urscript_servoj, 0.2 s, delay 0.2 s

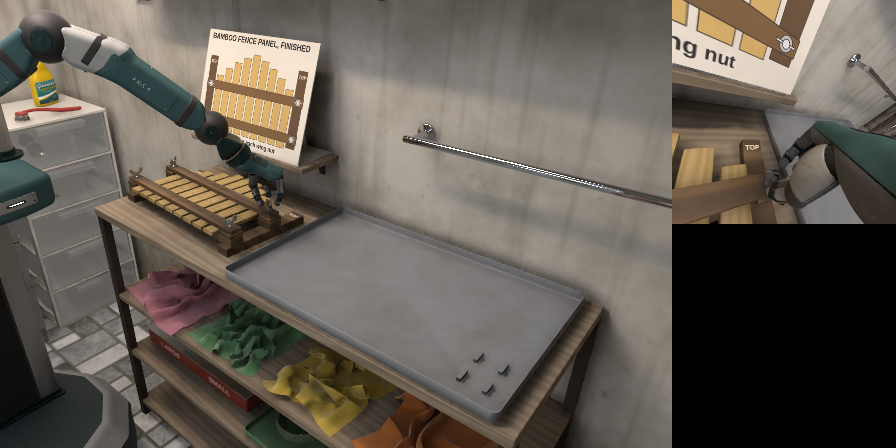R joints -53 48 82 12 13, 464 564 93, -9 11 -99, 74 67 0, 13, tips 15 27 125, 15 67 126, 6 43 74. Torso joints 618. Base. Camera 1364 -254 650, -57 68 -46, 77 64 0
servoj([-0.9165, 0.8460, 1.4321, 0.2012, 0.2287])
rq_move(222)
set_thumb([0.015, 0.027, 0.125])
set_index([0.015, 0.067, 0.126])
set_middle([0.006, 0.043, 0.074])
set_torso([0.618])
set_base([0.000, 0.000, 0.0000])

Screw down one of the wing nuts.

servoj([-0.9158, 0.7427, 1.5045, 0.2316, 0.2281])
rq_move(221)
set_index([0.015, 0.067, 0.125])
set_middle([0.006, 0.044, 0.074])
set_base([0.000, 0.000, 0.0004])
